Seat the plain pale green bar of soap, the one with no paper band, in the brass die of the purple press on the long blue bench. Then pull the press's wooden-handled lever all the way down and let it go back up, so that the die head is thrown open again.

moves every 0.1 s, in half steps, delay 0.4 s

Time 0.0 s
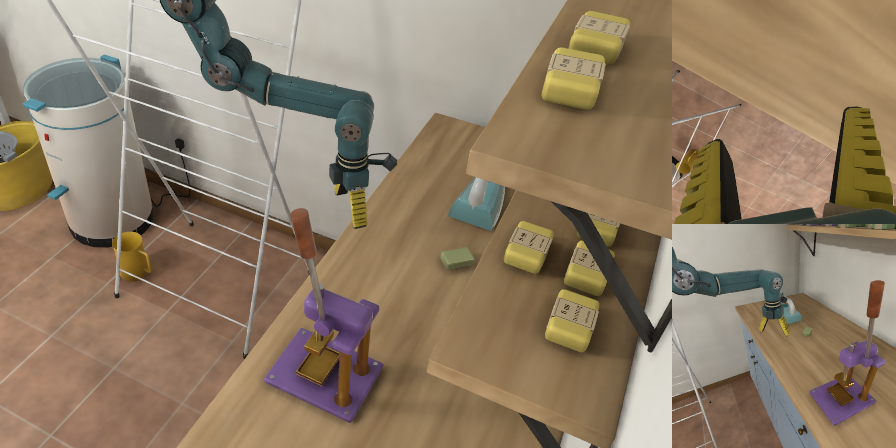C543 R511745528500600500533500406092e444671558

hold
R508494500500486497500
R521486498501466493500
R532478495501448487500
R539474493501436484500
R541472494499428483500
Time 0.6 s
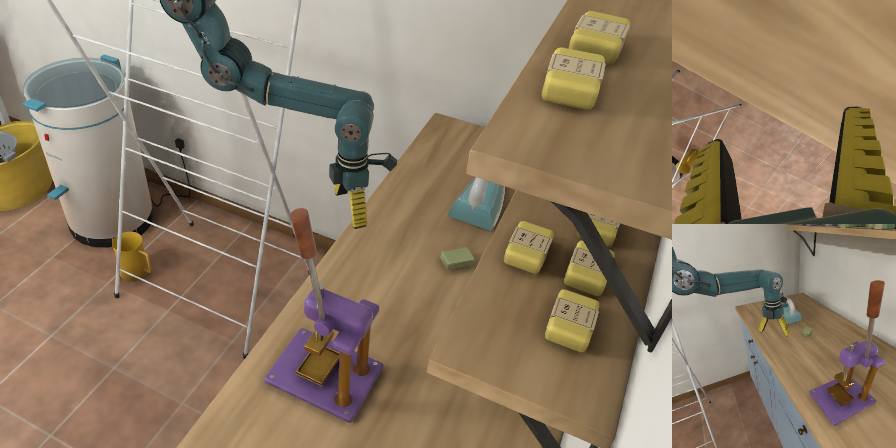C543 R511744528501600500534500406092e444671558

R544470494495426482500
R544472494494428480500
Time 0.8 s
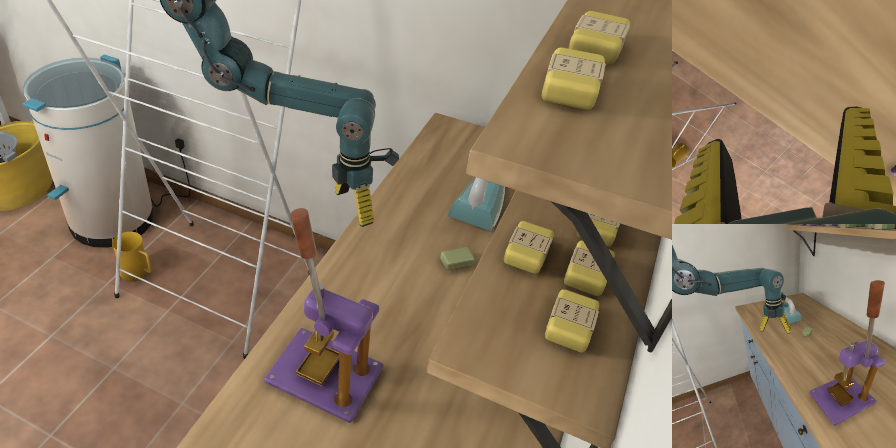C543 R514743528504600501548499412092e445671558

R544472494491428481500
R545470493489428479500
